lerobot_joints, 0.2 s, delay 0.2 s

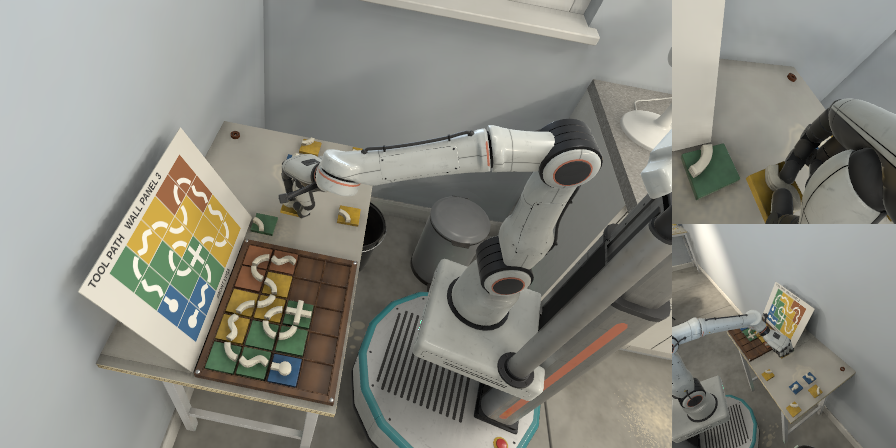R joints -17 -2 113 -62 64 66, 591 40 60, 5 -4 -100, 72 -69 7, 0, tips 25 52 154, 26 80 156, 9 62 90, -14 58 81, -31 59 73. Torso joints 281. Base. Camera 312 756 930, 14 -62 -77, -93 -35 11
{"j1.pos": -17.4, "j2.pos": -1.6, "j3.pos": 113.2, "j4.pos": -61.6, "j5.pos": 64.1, "j6.pos": 65.6, "grip.pos": 0, "thumb_x.pos": 24.8, "thumb_y.pos": 51.6, "thumb_z.pos": 154.1, "index_x.pos": 26.2, "index_y.pos": 80.2, "index_z.pos": 156.3, "middle_x.pos": 9.3, "middle_y.pos": 62.3, "middle_z.pos": 90.4, "ring_x.pos": -14.3, "ring_y.pos": 58.3, "ring_z.pos": 81.0, "little_x.pos": -30.9, "little_y.pos": 59.1, "little_z.pos": 73.1, "t1.pos": 281.2, "forward.pos": 0.0, "left.pos": 0.0, "turn_left.pos": 0.0}

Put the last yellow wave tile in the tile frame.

{"j1.pos": -32.3, "j2.pos": -6.1, "j3.pos": 118.4, "j4.pos": -64.9, "j5.pos": 73.8, "j6.pos": 72.5, "grip.pos": 0, "thumb_x.pos": 25.7, "thumb_y.pos": 58.0, "thumb_z.pos": 151.4, "index_x.pos": 27.3, "index_y.pos": 73.6, "index_z.pos": 153.1, "middle_x.pos": 9.3, "middle_y.pos": 63.7, "middle_z.pos": 88.9, "ring_x.pos": -15.1, "ring_y.pos": 61.6, "ring_z.pos": 79.2, "little_x.pos": -30.3, "little_y.pos": 58.9, "little_z.pos": 73.1, "t1.pos": 281.2, "forward.pos": 0.2, "left.pos": 0.0, "turn_left.pos": 0.0}
